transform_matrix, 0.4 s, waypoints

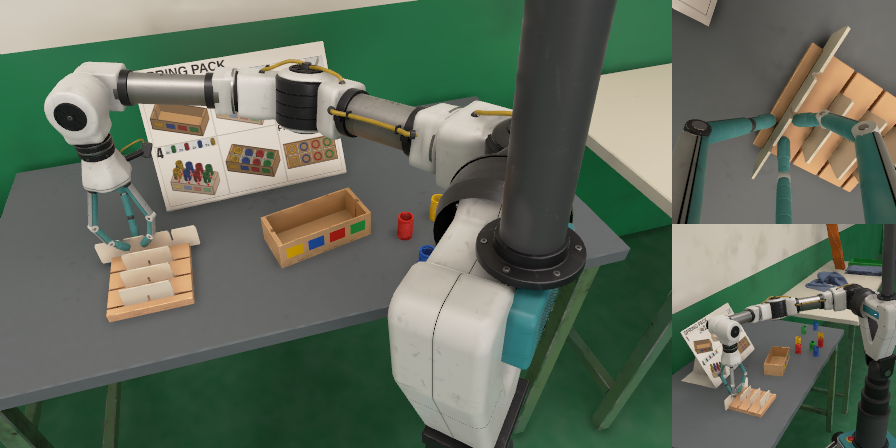R 705 -43 50, 0 0 -100, -73 68 0, 22, tips 0 -17 200, 15 9 200, -15 8 200. Base. Camera -19 341 713, 41 -62 -67, -85 -52 -3
matrix: -0.683 -0.731 -0.004 0.705 -0.731 0.683 0.000 -0.043 0.003 0.003 -1.000 0.050; gripper: 0.022; thumb: 0.000 -0.017 0.200; index: 0.015 0.009 0.200; middle: -0.015 0.008 0.200
base: 0.000 0.000 0.000

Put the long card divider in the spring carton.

matrix: -0.683 -0.731 -0.003 0.705 -0.731 0.683 0.000 -0.043 0.002 0.003 -1.000 0.049; gripper: 0.012; thumb: 0.000 -0.012 0.200; index: 0.010 0.006 0.200; middle: -0.010 0.005 0.200
